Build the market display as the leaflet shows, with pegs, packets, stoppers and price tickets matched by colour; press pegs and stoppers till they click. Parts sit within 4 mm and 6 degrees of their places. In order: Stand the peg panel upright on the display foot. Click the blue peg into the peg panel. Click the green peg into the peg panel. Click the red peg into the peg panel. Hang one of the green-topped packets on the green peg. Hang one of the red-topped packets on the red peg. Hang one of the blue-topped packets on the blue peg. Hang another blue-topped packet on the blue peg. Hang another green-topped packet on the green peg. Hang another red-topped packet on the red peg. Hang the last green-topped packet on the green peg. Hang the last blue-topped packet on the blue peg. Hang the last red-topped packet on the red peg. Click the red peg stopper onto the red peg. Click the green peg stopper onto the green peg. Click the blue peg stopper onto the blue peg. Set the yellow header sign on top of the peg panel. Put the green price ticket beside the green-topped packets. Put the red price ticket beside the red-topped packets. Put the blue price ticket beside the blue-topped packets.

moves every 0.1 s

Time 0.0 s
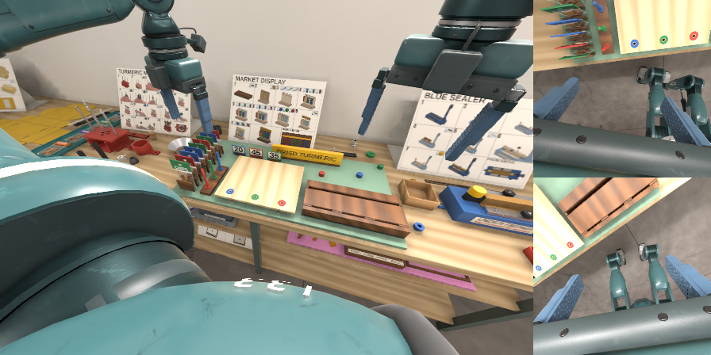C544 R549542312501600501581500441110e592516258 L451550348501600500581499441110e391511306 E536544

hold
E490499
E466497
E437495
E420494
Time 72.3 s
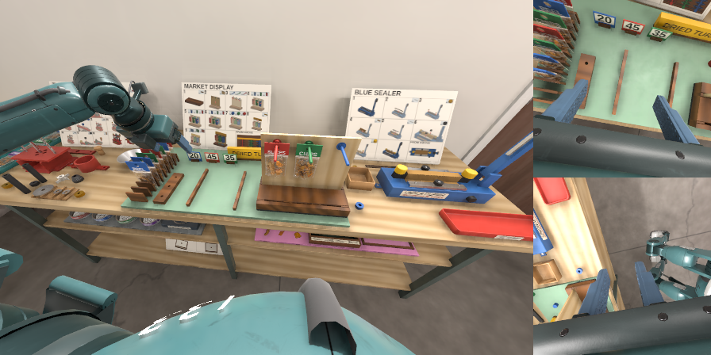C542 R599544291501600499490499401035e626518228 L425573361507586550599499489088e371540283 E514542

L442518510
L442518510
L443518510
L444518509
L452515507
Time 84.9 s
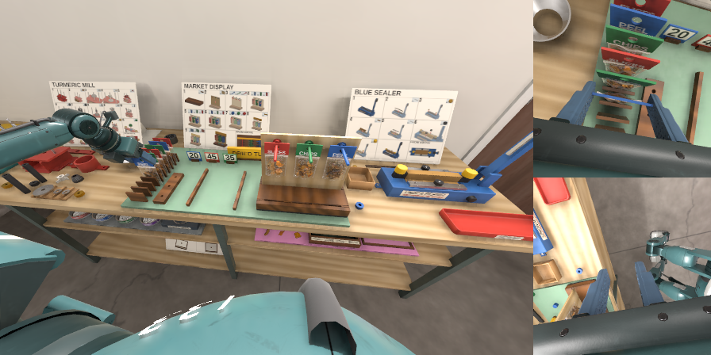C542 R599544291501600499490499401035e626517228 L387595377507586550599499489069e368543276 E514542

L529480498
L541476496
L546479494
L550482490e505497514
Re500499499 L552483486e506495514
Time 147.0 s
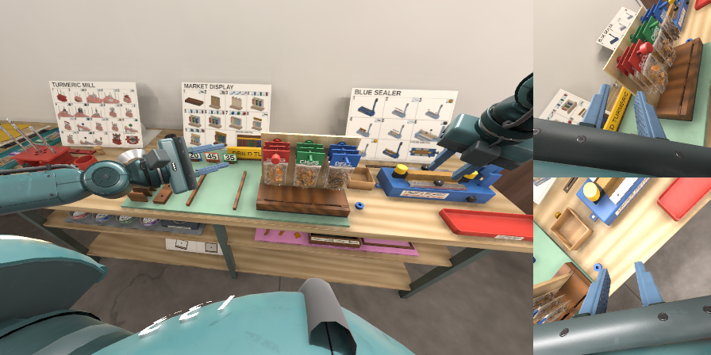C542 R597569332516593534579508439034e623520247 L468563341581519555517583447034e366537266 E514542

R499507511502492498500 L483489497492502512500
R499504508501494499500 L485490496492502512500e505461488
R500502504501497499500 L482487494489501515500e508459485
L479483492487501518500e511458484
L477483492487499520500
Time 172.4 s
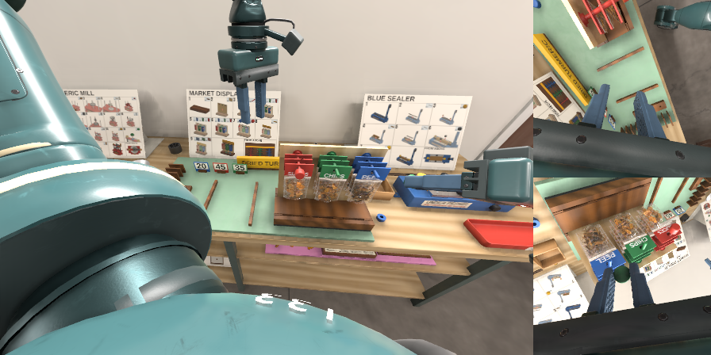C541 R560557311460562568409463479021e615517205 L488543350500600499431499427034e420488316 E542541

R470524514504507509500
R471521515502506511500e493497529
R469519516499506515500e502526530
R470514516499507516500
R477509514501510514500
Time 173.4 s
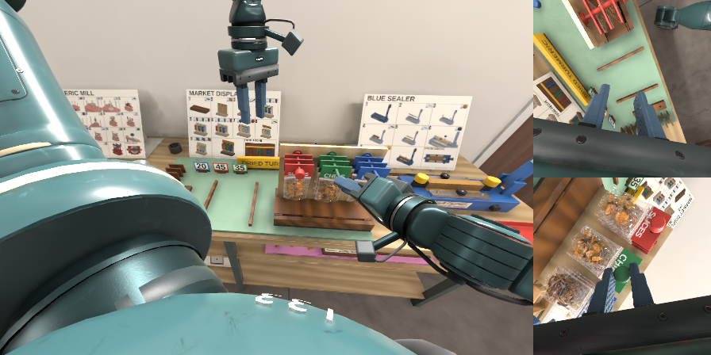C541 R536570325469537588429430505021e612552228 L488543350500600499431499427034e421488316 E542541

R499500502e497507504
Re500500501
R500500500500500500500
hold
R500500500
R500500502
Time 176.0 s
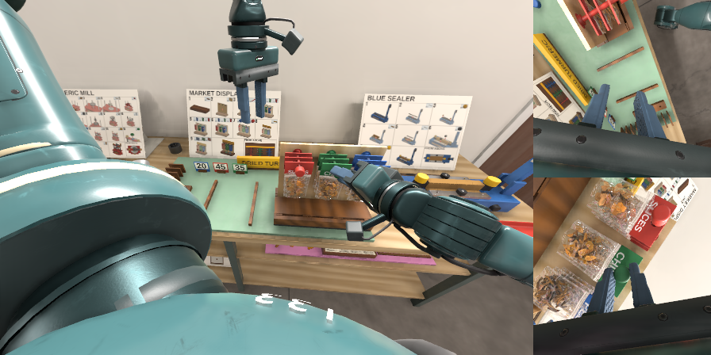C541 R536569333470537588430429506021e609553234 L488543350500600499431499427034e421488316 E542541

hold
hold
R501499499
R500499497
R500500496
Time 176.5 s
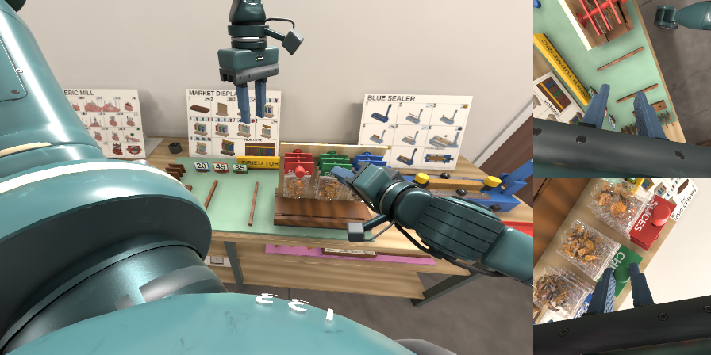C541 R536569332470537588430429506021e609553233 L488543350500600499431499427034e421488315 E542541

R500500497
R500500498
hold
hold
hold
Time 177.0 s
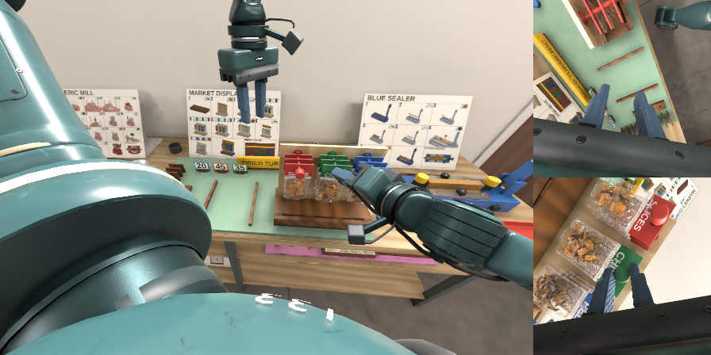C541 R536569331470537588430429506021e610553233 L488543350500600499431499427034e421488315 E542541

hold
R500500500500500500514
R500499500500500500513
hold
hold
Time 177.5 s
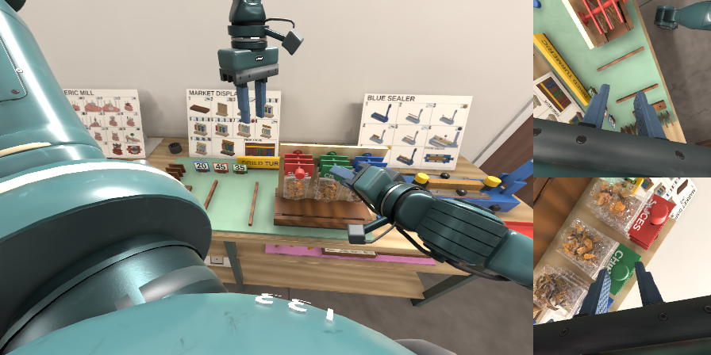C541 R536569331470537588430429506034e610553233 L488543350500600499431499427034e421488316 E542541

hold
hold
R500501496 L505505498499498498500e500505505
R499501490 L515513495497494496500e500510512
R499500485 L518516493497492495500e502509512
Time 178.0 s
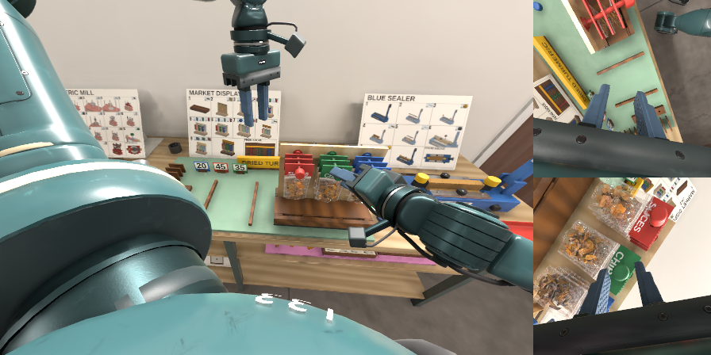C541 R536569329470537588430429505034e610553232 L491545349503600497434499425034e421490318 E542541

R500500482 L514512495497494496500
R508498475498499498500 L508506496498496497500
R523494467494498496500e518470464
R535490461491497495500e520457450
R539489459490497494500e514456443
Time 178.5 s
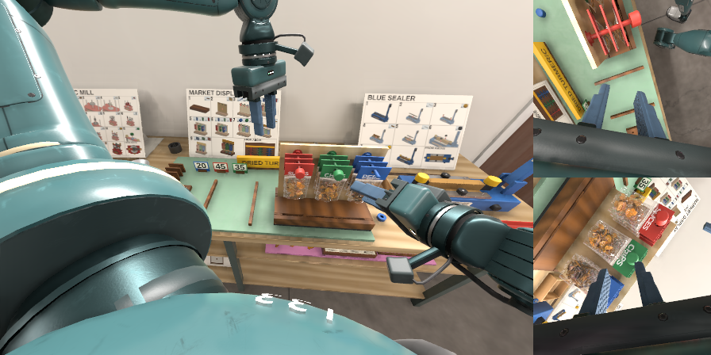C541 R542567316470543585427432508034e617544216 L495548347507600494440500420034e421491320 E542541

R540489459489499493500e508459442 L500500500
R540489459489501493500e501467444
R540488459488502493500e497475445
R540488458487503493500e493484451
R539488457485504493500e492491456
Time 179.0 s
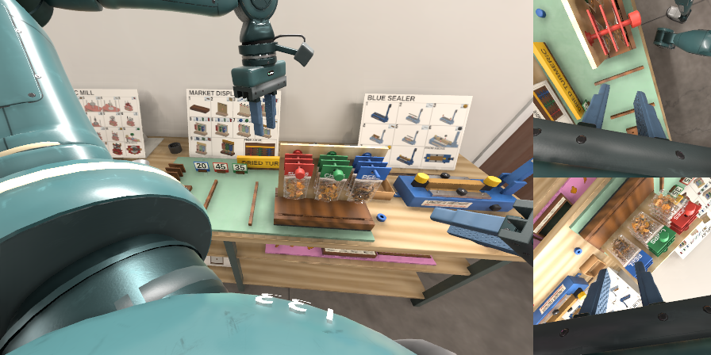C541 R566561291479564574419447523034e617529186 L495549347507600494440500420034e421492320 E542541

R539487457484504494500e491494462
R539487456482504494500
R539487455481503494500
R539487455479503494500
R538487455478502495500
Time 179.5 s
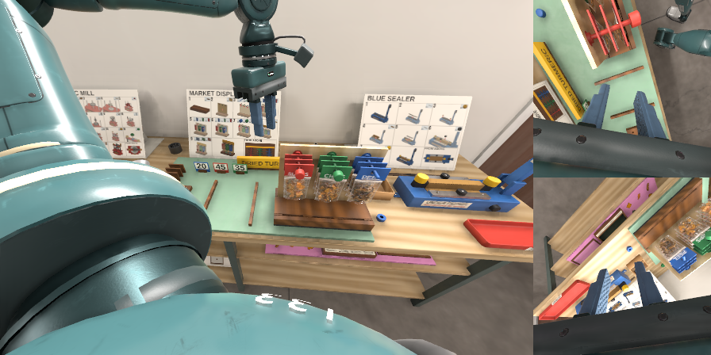C541 R585555270490584553416464541034e613528170 L495549347507600494440500420034e421492320 E542541

R538487454477501496500
R539486453477500497500
R538486454477500497500e498493499
R537486456478499497500e498491501
R532488463481499498500e499493502
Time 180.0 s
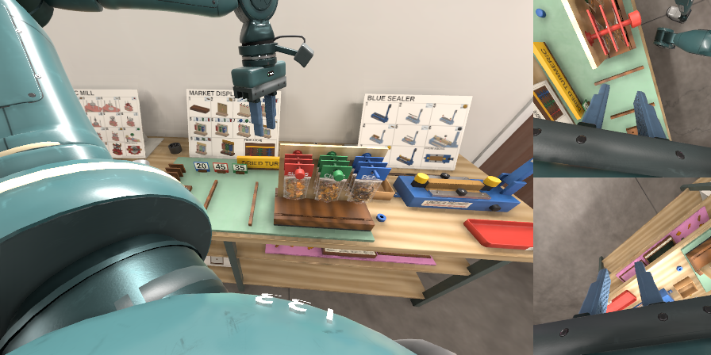C541 R607547243497599512415491552034e612525167 L495549347507600494440500420034e421492320 E542541

R524491473486500498500e499494501
R514495484492500498500e498493500
R506497493
hold
hold
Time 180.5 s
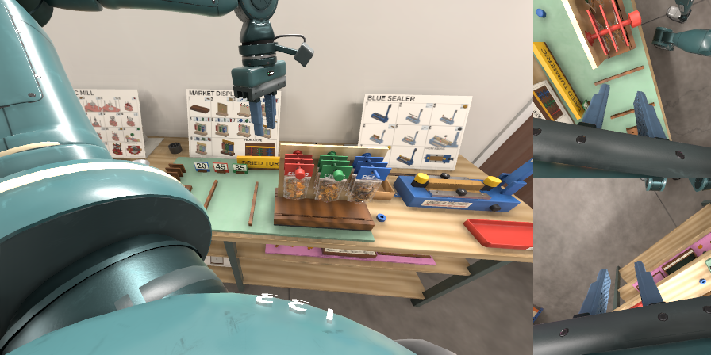C541 R614545235499600499414500552034e611523167 L495549347507600494440500420034e421491320 E542541

hold
B502502500
B508509499
B516517498
B521521498
B519520499
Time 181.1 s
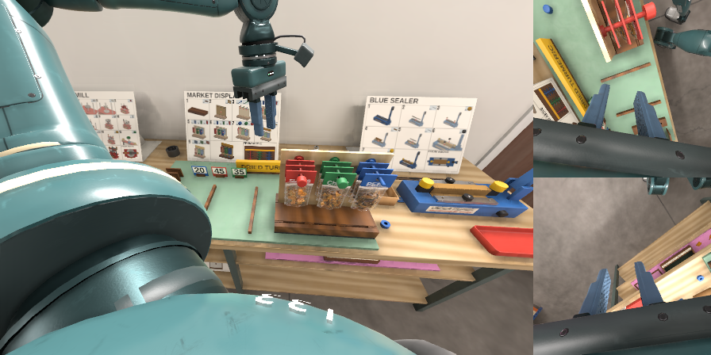C541 R614545235499600499414500552034e611523167 L495549347507600494440500420034e421491320 E542541

B512513499
L500499498
hold
hold
hold
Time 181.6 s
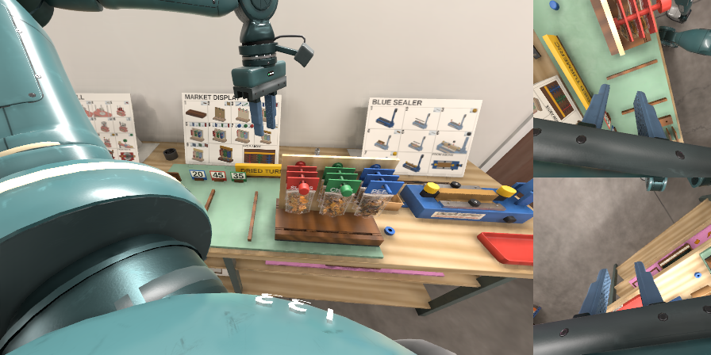C541 R614545235499600499414500552034e611523167 L495549347507600494440500420034e421492320 E542541

hold
hold
hold
E494503
E474512
E449524
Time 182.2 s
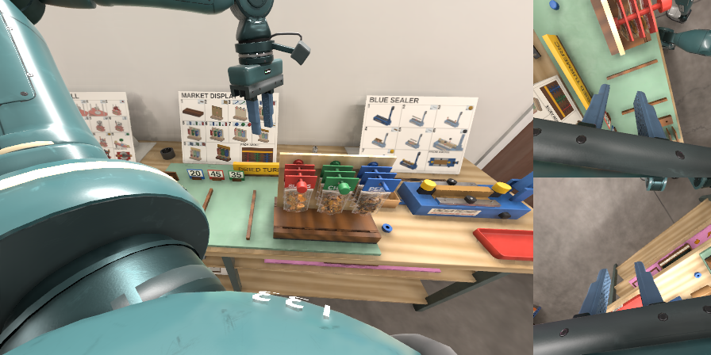C542 R614544238499600499413500549034e613523171 L491548347507600495442500418034e419491318 E540542

E434531
E441528
hold
hold
hold
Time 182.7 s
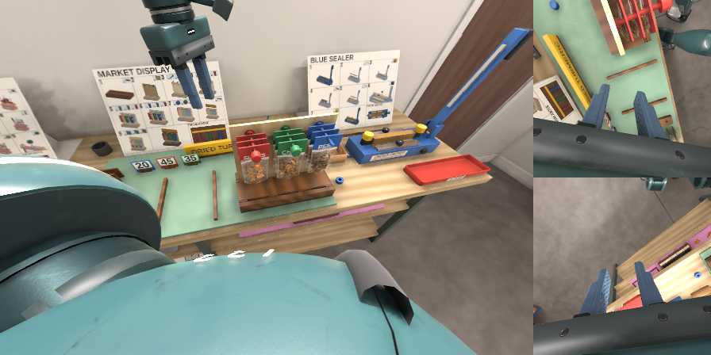C549 R608542269499600499403500526034e624520203 L462546343509600497464500407034e399489297 E525549

hold
hold
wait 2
L512516517502492495500
L524531534505484490500
L529539541505482488500
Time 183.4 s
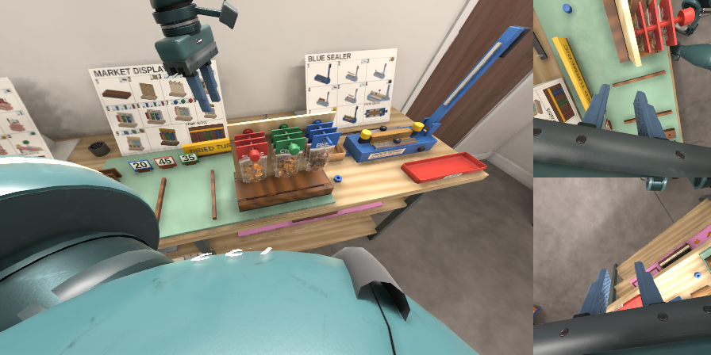C549 R608542270500600499403500525034e624520205 L464551348514599500473503404034e401490300 E525549

L530539539503482487500
L531540536500482486500e518512528
L532542532498483486500e518517530
L533543530496483486500e515526532
L534542528495482486500e518527531
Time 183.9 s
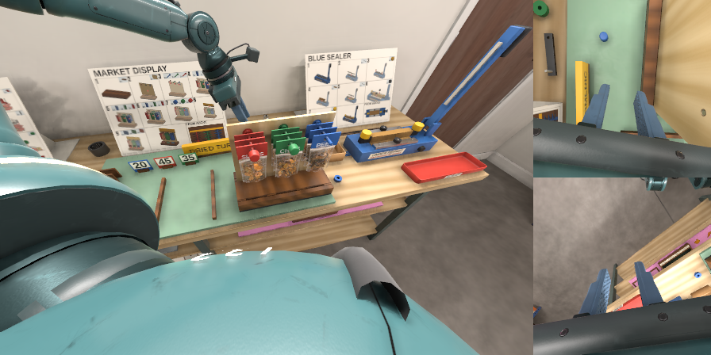C549 R608542270500600499403500525034e624520205 L482575368537593508510505401034e410499316 E525549

L534543526496480488500e525522528
L534544525499480491500e528523526
L532544523501482494500e533521524
L529543520501485497500e536520521
L522534514501491498500e528517515
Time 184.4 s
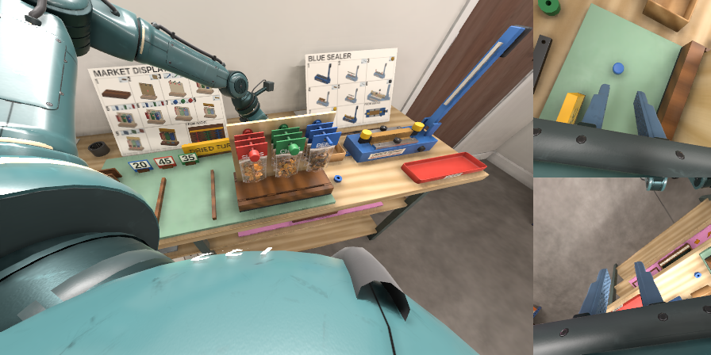C549 R608542270500600499403500525034e624520205 L498596380545587518540498408034e427511330 E525549

L515524509501495499500e520514510
L508511505e510506504
Le503501501
hold
hold
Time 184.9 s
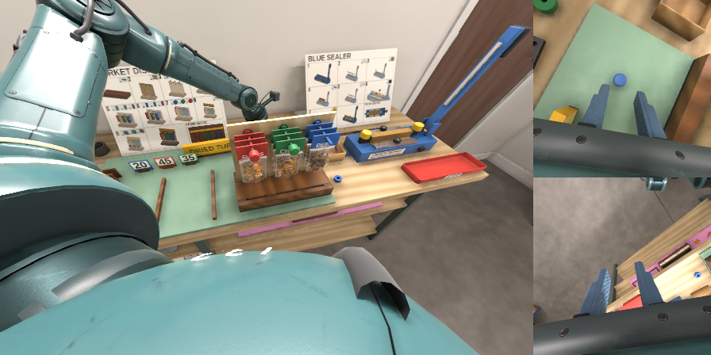C549 R608542270500600499403500525034e624520205 L503605383545587522546499411034e432514333 E525549

L480488495502499500500
L460475490503498499500
L452469486503498499500
L452472485503498500500
L451474486503498501500
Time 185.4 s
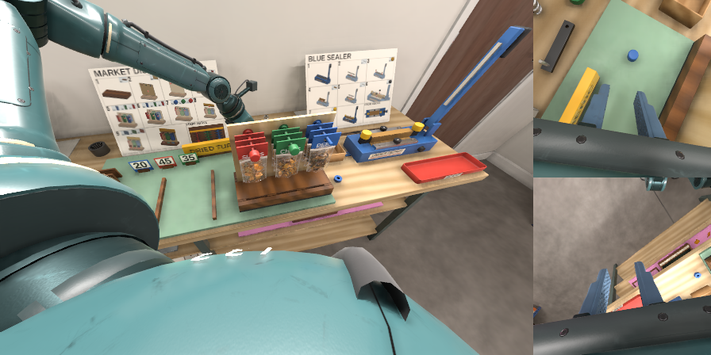C549 R608542270499600499403500525034e625520205 L485593378545585528549503413034e414505322 E525549

L450475485e451495464
L452477484498501501500e451506464
L456480483496502501500e455514466
L462484484496502500500e462517469
L467486486496502500500
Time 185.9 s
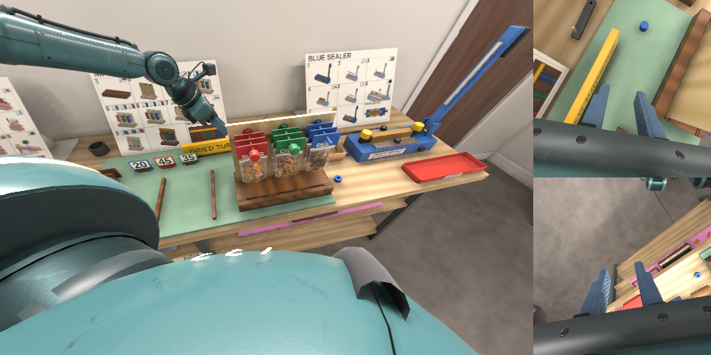C549 R608542270499600499403500525034e624520205 L462582371545585526548502412034e389508304 E525549

L476490489497502501500
L486494494
L493497497499501501500
hold
hold
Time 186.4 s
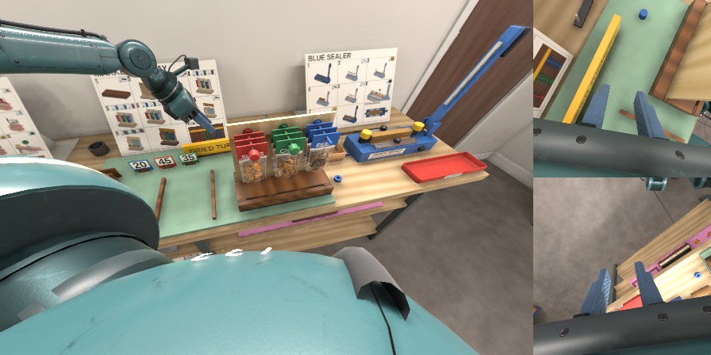C549 R608542270499600499403500525034e624520205 L453578367545586523546499411034e383512298 E525549

hold
hold
L499500500
L496500501500499500500
L493501502500498499500e493510496
L490502503500497499500e490518495
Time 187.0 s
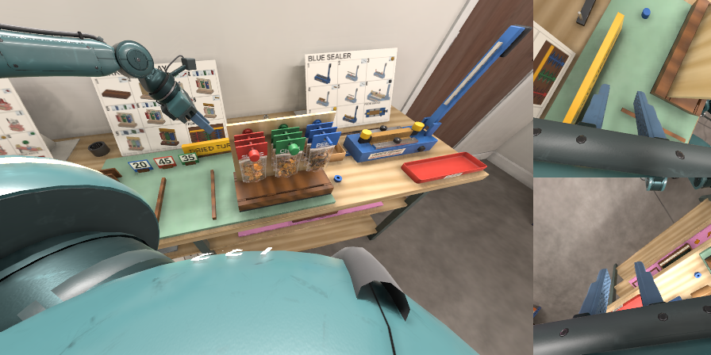C549 R608542270499600499403500525034e624520205 L451578367545586523548499412034e382514297 E525549

L488503503500496499500e489521494
L488505503499496498500e489526495
L491507504499497498500e490531497
L495510504499498498500e493535500
L500511504499498499500e496537503
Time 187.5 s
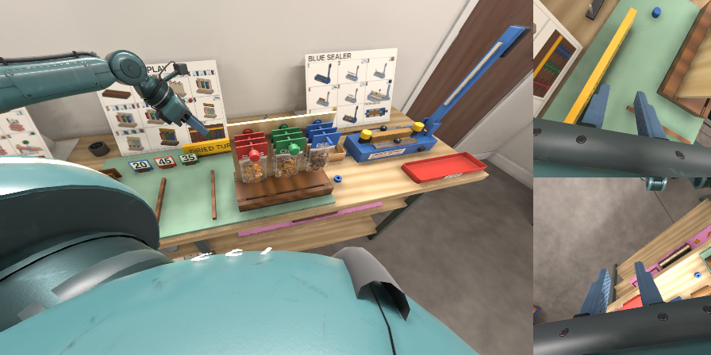C549 R608542270499600499403500525034e624520205 L447581369547585525552496415034e377529295 E525549

L506511504499499499500e501536509
L512510505499500499500e505536512
L518509506499501500500e509534516
L523506507500502501500e514529520
L525502507501503502500e516525520
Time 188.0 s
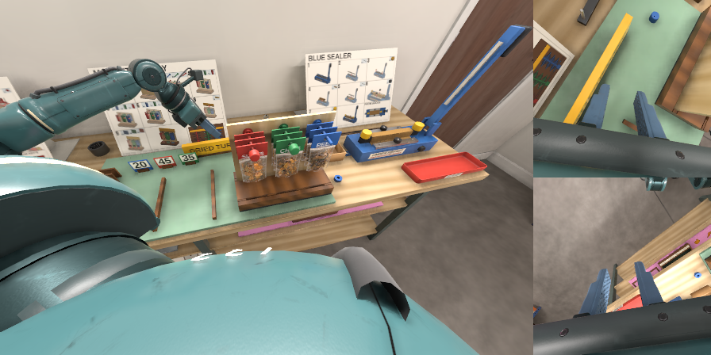C549 R608542270500600499403500525034e624520205 L455586372547585523551495414034e380547302 E525549

L524500506501504502500e517521519
L523498505501503502500e516513518
L521497505502503502500e515509516
L516497504502502502500e512507512
L511498502501501501500e508503508
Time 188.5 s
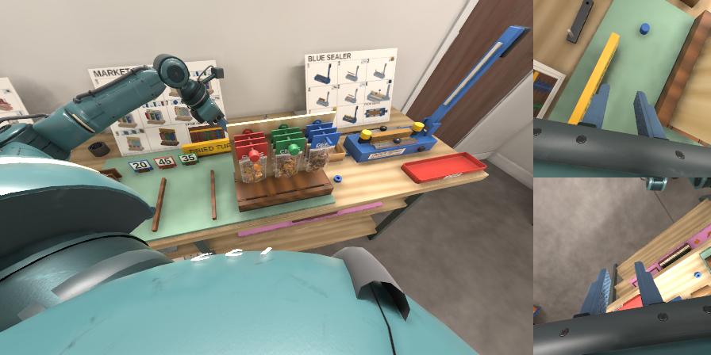C549 R608542270500600499403500525034e624520205 L466586375545586522547498412034e389555311 E525549

hold
L501499500
L500499500
hold
hold
L522510505500507500500
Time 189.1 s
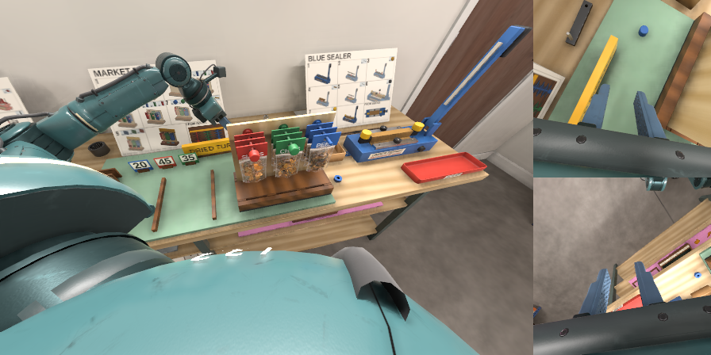C549 R608542270500600499403500525034e624520205 L468585375545586522546499411034e390555312 E525549

L544519510500514500500
L554524513499515500500
L552524513500512500500
L549526513501509500500
L544527514501506500500
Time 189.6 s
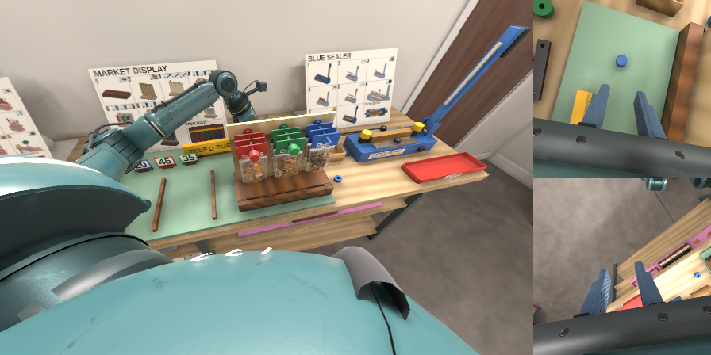C549 R608542270500600499403500525034e624520205 L495599382549586511524498403034e412567325 E525549

L533523513501503500500
L520517509501502500500
L509509505
hold
hold
hold
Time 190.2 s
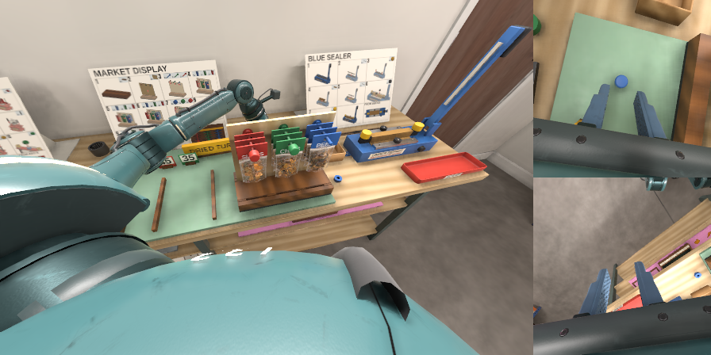C549 R608542270500600499403500525034e624520205 L503605386549586510522499402034e423570328 E525549

L505513501
L511524503
L513526503
L510520504
L506512502
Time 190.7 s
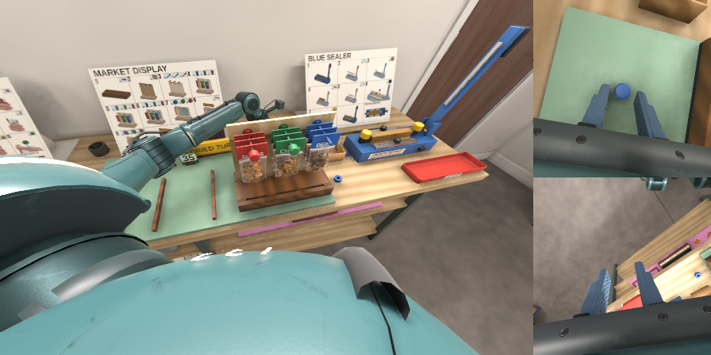C549 R608542270499600499403500525034e624520205 L507614387549586510522499402034e428574328 E525549

L504506500500499500466
hold
L500502500
L500501501
hold
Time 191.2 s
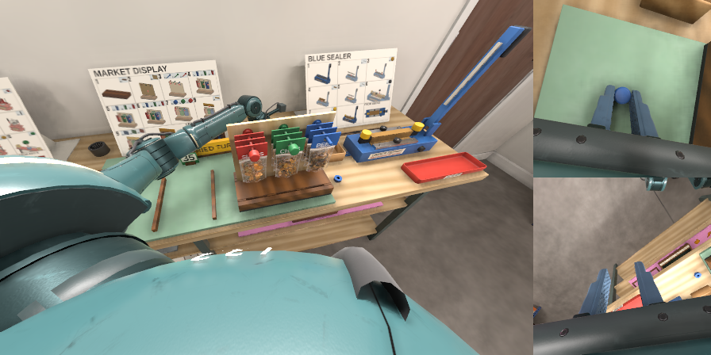C549 R608542270500600499403500525034e624520205 L509616387549586510522499403021e429574328 E525549

hold
L495478502504503504500
L492455503507506508500
L494442502509508511500e499468513
L499443499511509512500
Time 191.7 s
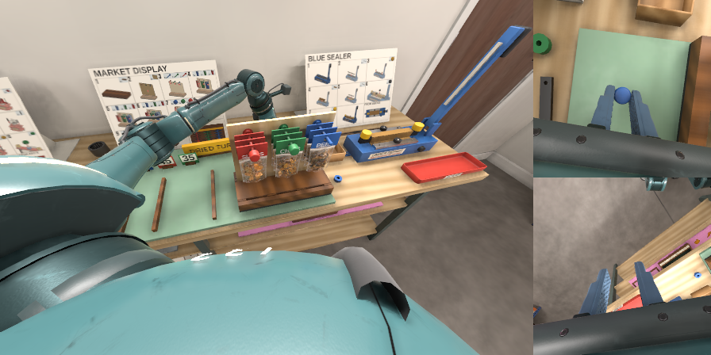C549 R608542270500600499403500525034e624520205 L506597388540590516513512402021e428566331 E525549

L503444495513509513500
L506446489513510514500
L509448484514511514500
L511451479516511513500
L513456472517511513500
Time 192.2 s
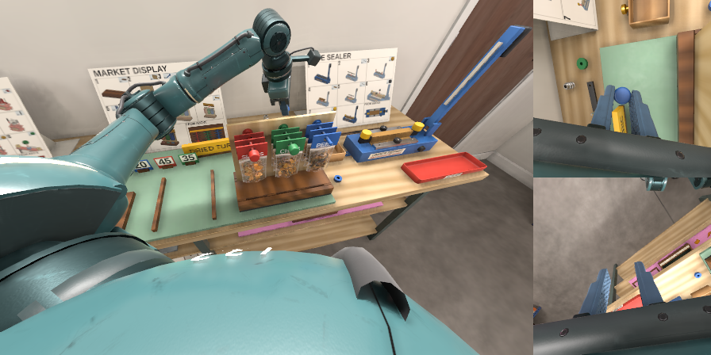C549 R608542270500600499403500525034e624520205 L510571381523591533490536407021e433552336 E525549

L514459467517511513500
L516463463517511513500e517475504
Re500500499 L518468460518510512500e517465503
L519475457519510511500e518456500
L520482454519511511500e520453497
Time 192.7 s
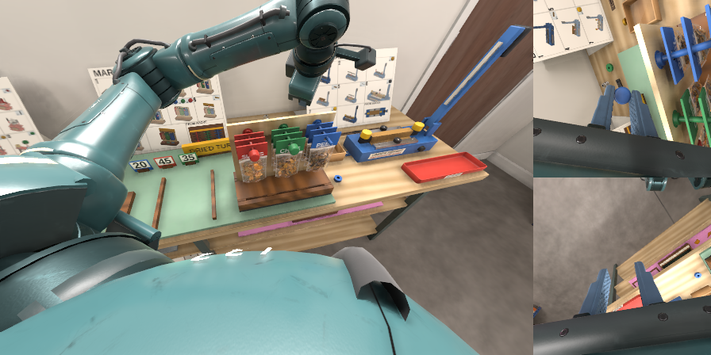C549 R608542270499600499403500525034e624520205 L520551357512577563460561432021e442534338 E525549

L520490452519511511500e526453493
L519498451519510510500e533455489
L519508453519509510500e541457484
L518517457520508510500e549459478
L516527464519508509500e554467473
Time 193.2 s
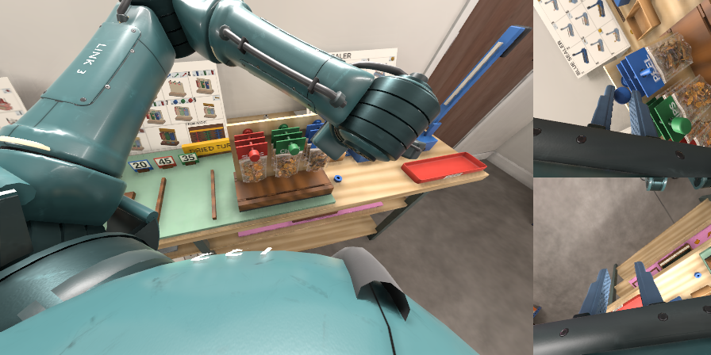C549 R608542270500600499403500525034e624520205 L531555332512551585438571467021e462511331 E525549

L513533473517507507500e554477469
L508529485513505505500e544486472
L504521493508503504500e529492480
L502511498503501502500e514497490
Le504500497
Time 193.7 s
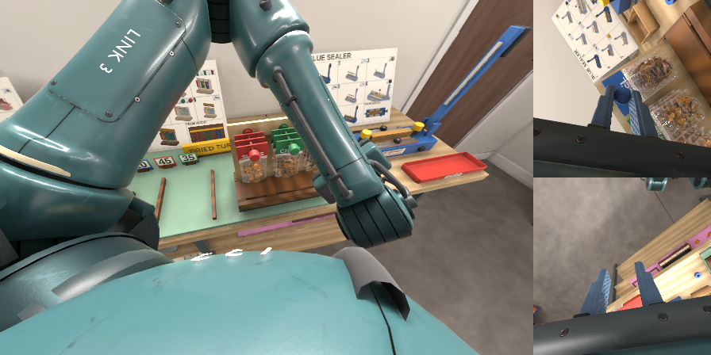C549 R608542270500600499403500525034e624520205 L534567326515536592431570484021e482503319 E525549

hold
hold
L500500501
L499500503e500495497
L499500505e500491494
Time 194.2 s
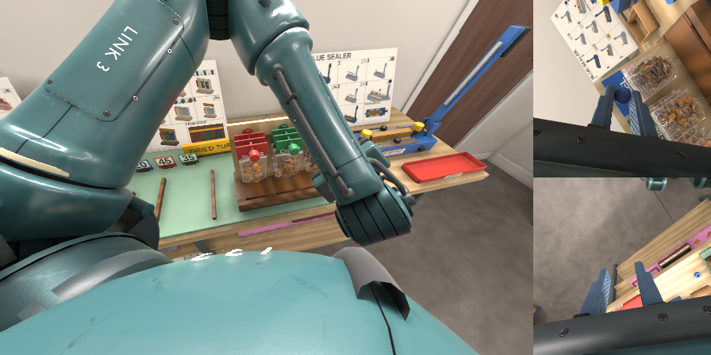C549 R608542270500600499403500525034e624520205 L534567327515536592431570483021e482502318 E525549

L499499505e499491494
L499499505e498494497
L499499505e498497499
L499500505
L499500506
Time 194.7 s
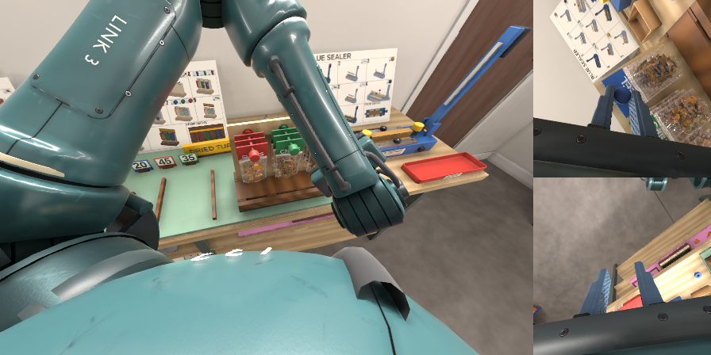C549 R608542270500600499403500525034e624520205 L533567330515536592431570483021e481499317 E525549

L499499506
L499498505
L499498504
L499499504
L499499505
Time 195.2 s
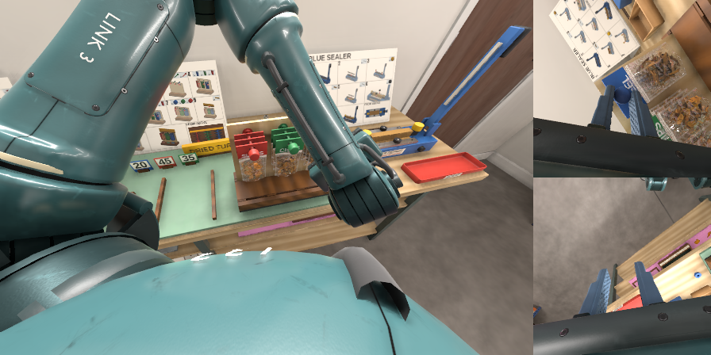C549 R608542270499600499403500525034e624520205 L533566333515537592431570483021e479499318 E525549

L499499505
L499500506
L498500506
L498500507
L500500501500500500500
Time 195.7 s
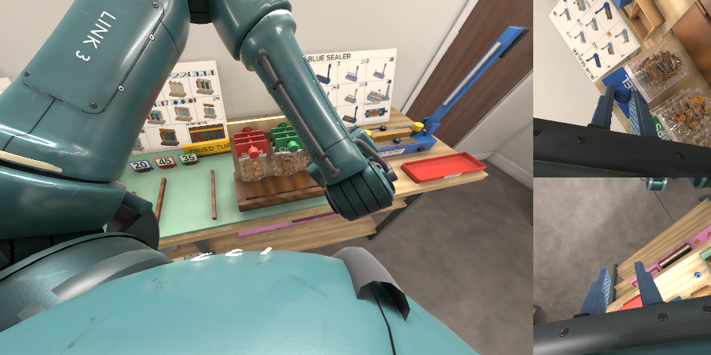C549 R608542270499600499403500525034e624520205 L532566334515537592431570483021e477499319 E525549

hold
hold
hold
hold
hold
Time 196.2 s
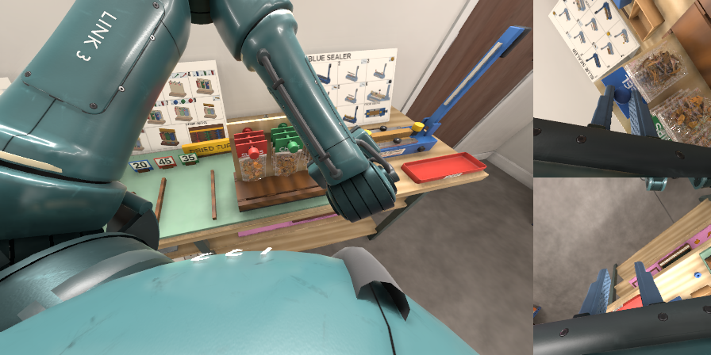C549 R608542270500600499403500525034e624520205 L532566334515537592431570483021e477499319 E525549

L501500500501499500500
L501501498
L501501497
L501500497
L501500498
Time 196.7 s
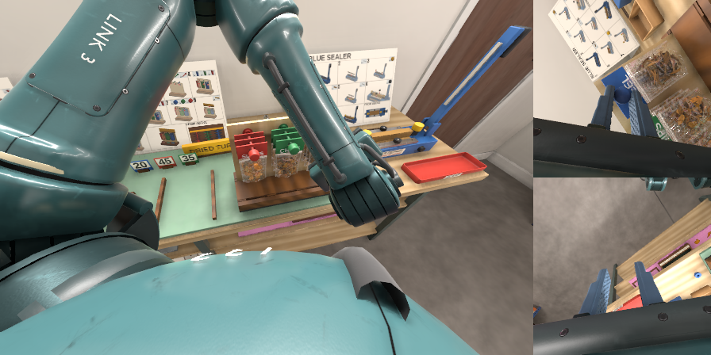C549 R608542270500600499403500525034e624520205 L533566333514537592431570483021e479499318 E525549

hold
hold
L500500500500500500515
L500500500500500500513
hold
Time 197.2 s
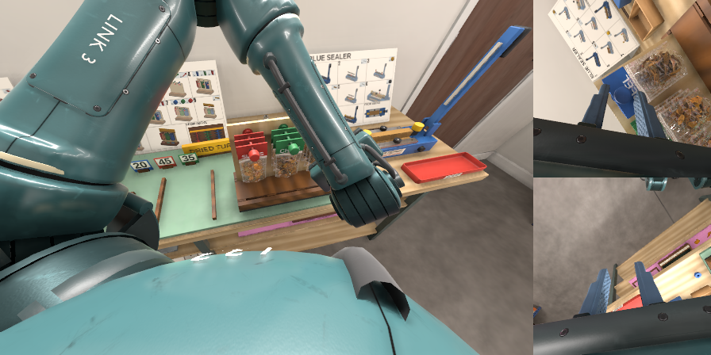C549 R608542270500600499403500525034e624520205 L533566332514537592431570482034e479499318 E525549

hold
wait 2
L501500496
L502500490
L504500485
L504500482e513498490
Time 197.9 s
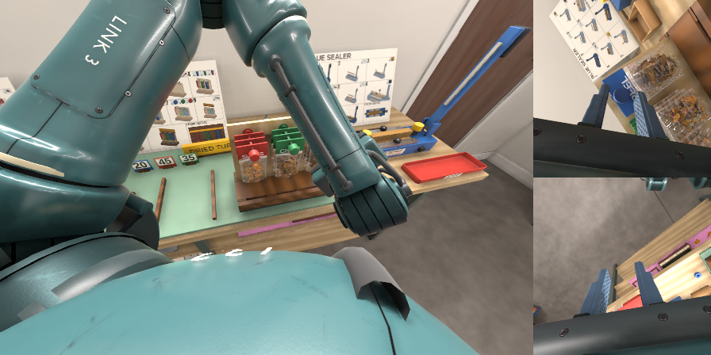C549 R608542270500600499403500525034e624520205 L534566329514537592431570483034e481500317 E525549

L495491489497497499500e499484488
L477474503490492499500e467473499
L464465517485487497500e441476511
L458467527484485495500e431486516
L458474533484485494500e430496515
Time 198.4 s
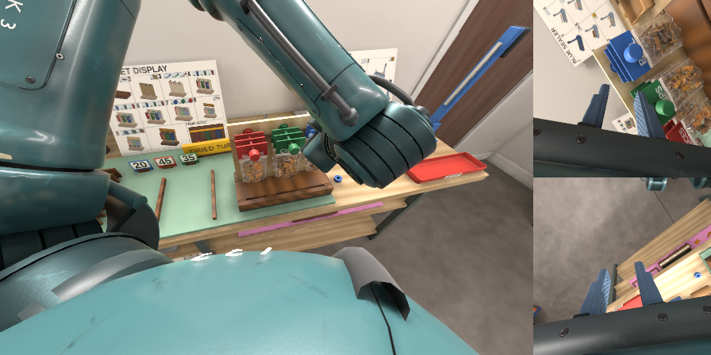C549 R608542270500600499403500525034e625520205 L523555331503550586437568463034e462490318 E525549

L458480537485485493500e434503512
L457489539485484492505e438512510
L456499541485484490500e441519509
L457510541486485488500e445525507
L458519539486485487497e450528505
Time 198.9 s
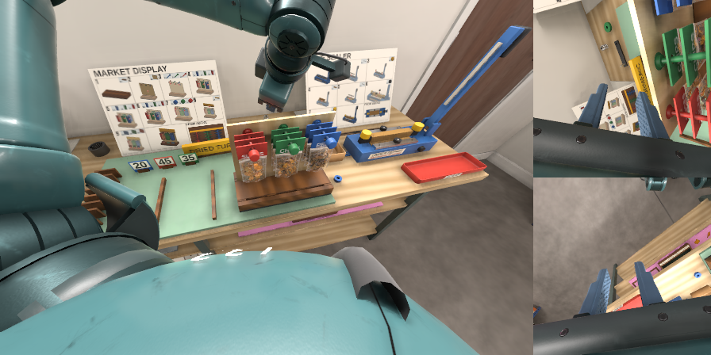C549 R608542270499600499403500525034e624520205 L498550354491576565467559427039e428498323 E525549

L460527536486486487500e455532503
L462531534486487487500e459533500
L463535532485488486500e463533497
L464538529485489485500e467532495
L464541526484489485500
